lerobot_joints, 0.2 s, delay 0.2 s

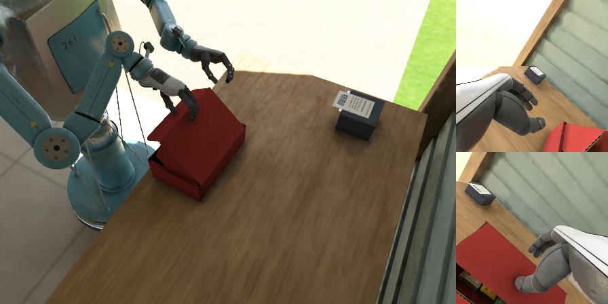R joints 57 17 -72 123 -1 -110 75, 462 -36 968, 30 -3 -95, 95 -7 30, 54, tips 15 12 124, 21 81 125, 4 81 125. L joints -2 41 -32 123 -38 -40 155, 467 181 905, 68 -68 -26, -69 -72 9, 27, tips 15 -26 124, 21 -68 125, 4 -68 125. Torso joints 313. Base. Camera 854 -567 1689, -26 52 -81, 90 43 0
{"right_j1.pos": 56.7, "right_j2.pos": 16.7, "right_j3.pos": -71.8, "right_j4.pos": 123.4, "right_j5.pos": -0.6, "right_j6.pos": -109.6, "right_j7.pos": 74.9, "right_grip.pos": 56, "right_thumb_x.pos": 14.9, "right_thumb_y.pos": 12.5, "right_thumb_z.pos": 123.9, "right_index_x.pos": 20.8, "right_index_y.pos": 81.3, "right_index_z.pos": 125.2, "right_middle_x.pos": 4.1, "right_middle_y.pos": 81.1, "right_middle_z.pos": 125.4, "left_j1.pos": -2.4, "left_j2.pos": 40.6, "left_j3.pos": -32.1, "left_j4.pos": 123.4, "left_j5.pos": -37.9, "left_j6.pos": -40.1, "left_j7.pos": 155.4, "left_grip.pos": 28, "left_thumb_x.pos": 15.4, "left_thumb_y.pos": -25.9, "left_thumb_z.pos": 124.2, "left_index_x.pos": 20.9, "left_index_y.pos": -68.1, "left_index_z.pos": 125.1, "left_middle_x.pos": 3.9, "left_middle_y.pos": -67.6, "left_middle_z.pos": 125.4, "t1.pos": 312.9, "forward.pos": 0.0, "left.pos": 0.0, "turn_left.pos": 0.0}

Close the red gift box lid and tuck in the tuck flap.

{"right_j1.pos": 55.7, "right_j2.pos": 16.9, "right_j3.pos": -70.4, "right_j4.pos": 120.7, "right_j5.pos": 1.7, "right_j6.pos": -107.2, "right_j7.pos": 74.4, "right_grip.pos": 57, "right_thumb_x.pos": 14.9, "right_thumb_y.pos": 11.0, "right_thumb_z.pos": 123.9, "right_index_x.pos": 20.8, "right_index_y.pos": 80.8, "right_index_z.pos": 125.9, "right_middle_x.pos": 4.2, "right_middle_y.pos": 80.9, "right_middle_z.pos": 125.3, "left_j1.pos": -2.3, "left_j2.pos": 40.6, "left_j3.pos": -32.1, "left_j4.pos": 123.3, "left_j5.pos": -37.9, "left_j6.pos": -40.1, "left_j7.pos": 155.4, "left_grip.pos": 28, "left_thumb_x.pos": 15.6, "left_thumb_y.pos": -25.8, "left_thumb_z.pos": 124.2, "left_index_x.pos": 20.9, "left_index_y.pos": -68.2, "left_index_z.pos": 125.1, "left_middle_x.pos": 3.9, "left_middle_y.pos": -68.1, "left_middle_z.pos": 125.2, "t1.pos": 312.7, "forward.pos": 0.1, "left.pos": 0.1, "turn_left.pos": 0.0}
